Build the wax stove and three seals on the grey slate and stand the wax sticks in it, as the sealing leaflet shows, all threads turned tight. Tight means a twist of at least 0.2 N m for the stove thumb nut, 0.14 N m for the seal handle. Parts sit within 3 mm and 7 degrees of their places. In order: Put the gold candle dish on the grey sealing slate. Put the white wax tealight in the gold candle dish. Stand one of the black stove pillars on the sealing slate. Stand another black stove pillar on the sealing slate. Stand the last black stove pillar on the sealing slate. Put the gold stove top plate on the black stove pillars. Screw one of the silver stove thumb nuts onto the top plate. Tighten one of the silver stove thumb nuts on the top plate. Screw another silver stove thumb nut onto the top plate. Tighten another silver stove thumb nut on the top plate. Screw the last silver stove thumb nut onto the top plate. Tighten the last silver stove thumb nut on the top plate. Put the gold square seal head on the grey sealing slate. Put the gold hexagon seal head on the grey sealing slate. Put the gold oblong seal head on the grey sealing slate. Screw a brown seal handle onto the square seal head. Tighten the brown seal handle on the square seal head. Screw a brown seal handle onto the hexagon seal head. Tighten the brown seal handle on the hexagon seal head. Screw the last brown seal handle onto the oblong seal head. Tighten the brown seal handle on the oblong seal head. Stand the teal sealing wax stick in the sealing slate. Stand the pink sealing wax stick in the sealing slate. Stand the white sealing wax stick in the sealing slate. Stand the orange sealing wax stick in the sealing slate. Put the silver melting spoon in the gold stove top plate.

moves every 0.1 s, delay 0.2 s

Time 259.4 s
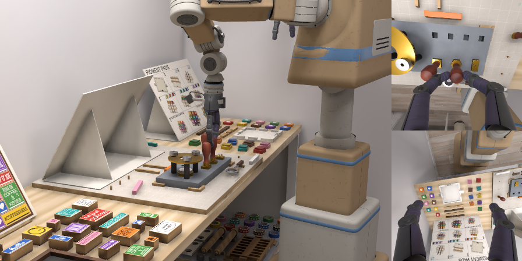C514 R580534766501600500444500417126t500426646i500574647e622461799 L514606667500600500549500587021t500519645i500481646e495505628

Re498501500 L501499499500561500500e500504498
L501500499500562500500
L501500499501557500500
L502499499500538500500
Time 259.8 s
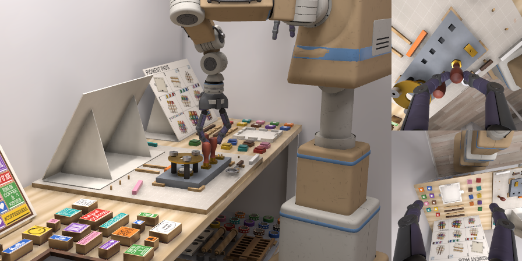C514 R580534766501600500444500417126t500426646i500574647e622461799 L514606667500600500598500520021t500519645i500481646e495506628

L501499500500515500500
L501500500
hold
Lt500490497i500516495
